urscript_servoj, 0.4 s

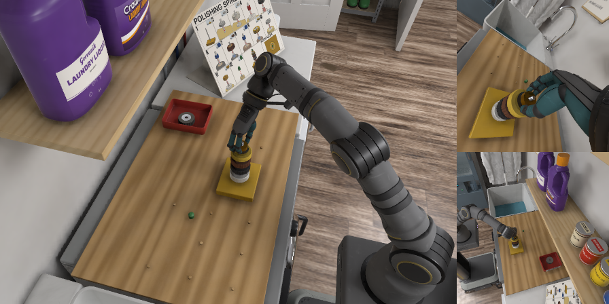R joints 21 42 -34 62 56 96 -113, 483 -223 181, 0 0 -100, 48 88 0, 27, tips 12 19 105, 21 58 105, 5 59 106. Torso joints 540. Base. Camera 391 407 902, 13 -63 -76, -97 -23 3
servoj([0.3670, 0.7407, -0.5883, 1.0839, 0.9815, 1.6758, -1.9730])
rq_move(169)
set_thumb([0.012, 0.019, 0.105])
set_index([0.021, 0.058, 0.105])
set_middle([0.005, 0.059, 0.106])
set_torso([0.540])
set_base([0.000, 0.000, 0.0000])

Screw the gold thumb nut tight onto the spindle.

servoj([0.0223, 0.4038, -0.8051, 1.6323, 0.9774, 1.0206, -1.3904])
rq_move(221)
set_thumb([0.014, 0.030, 0.102])
set_index([0.020, 0.052, 0.103])
set_middle([0.005, 0.053, 0.104])
set_base([0.000, 0.000, -0.0001])
